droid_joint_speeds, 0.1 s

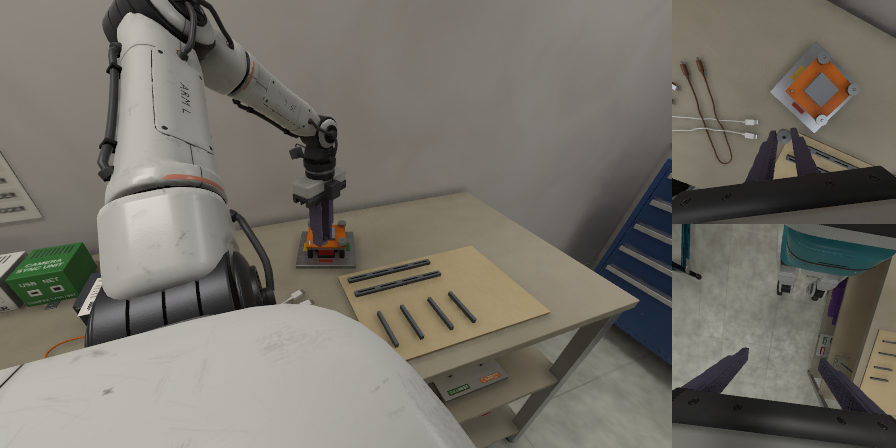R joints 125 30 -89 100 -56 102 -106, 371 -104 1206, 0 0 -100, 0 100 0, 128. L joints 4 127 -48 93 -45 55 91, 266 634 983, 0 -1 -100, 85 52 0, 25. Torso joints 404. Base. Head 70 33. Camera 100 84 1394, 29 79 -54, 94 -34 0

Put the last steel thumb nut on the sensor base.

[0.00, 0.01, 0.00, 0.00, 0.00, 0.00, 0.00, 0.00, -0.18, -0.20, -0.03, -0.62, 0.17, 0.16, 0.24, 1.00, 0.000, 0.000, 0.000, 0.00, 0.00, 0.00]
